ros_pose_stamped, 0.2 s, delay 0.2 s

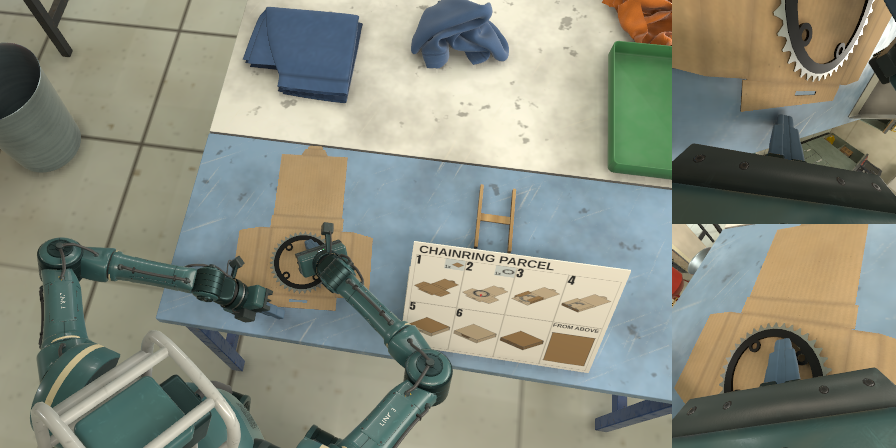R 559 36 17, 43 58 -69, 70 -70 -15, 0. L 375 36 16, 15 -61 -78, 24 -74 63, 0. Base. Camera 88 -315 1455, 35 20 -92, 39 -92 -5
right_pose: {position: {x: 0.5595, y: 0.0358, z: 0.0169}, orientation: {x: -0.860, y: -0.325, z: -0.332, w: 0.212}}
right_gripper: {position: 0.0000}
left_pose: {position: {x: 0.3750, y: 0.0357, z: 0.0155}, orientation: {x: 0.933, y: 0.139, z: 0.029, w: 0.331}}
left_gripper: {position: 0.0000}
base: {forward: 0.0000, left: 0.0000, turn_left: 0.000}

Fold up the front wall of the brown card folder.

right_pose: {position: {x: 0.5533, y: 0.0323, z: -0.0037}, orientation: {x: -0.868, y: -0.325, z: -0.315, w: 0.204}}
right_gripper: {position: 0.0004}
left_pose: {position: {x: 0.3939, y: 0.0416, z: 0.0116}, orientation: {x: 0.934, y: 0.141, z: 0.031, w: 0.328}}
base: {forward: 0.0001, left: 0.0001, turn_left: 0.000}
